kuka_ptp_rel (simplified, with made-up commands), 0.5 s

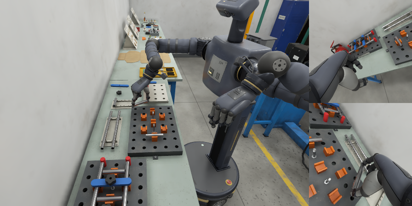R joints 87 31 -89 111 53 -75 68, 535 -31 980, 0 0 -100, 96 28 0, 53, tips 15 2 125, 15 94 127, 6 45 63, -10 43 56, -22 42 51. L joints 86 101 -53 133 93 -82 34, 364 381 1135, 0 0 -100, -100 0 0, 17, tips 15 -25 125, 15 -69 125, 7 -43 75, -10 -40 66, -22 -39 60. Torso joints 686. Base. Camera 698 717 1504, -25 -78 -57, -95 30 1

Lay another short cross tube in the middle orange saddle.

R: PTP_REL {A1 -0.95, A2 -15.92, A3 -0.19, A4 -4.18, A5 -3.68, A6 -19.10, A7 25.62}
R: GRIP(37.6)
L: PTP_REL {A1 -0.20, A2 0.35, A3 -0.44, A4 0.29, A5 -0.26, A6 0.63, A7 0.00}
L: GRIP(16.3)
SET_torso({t1 2.8})
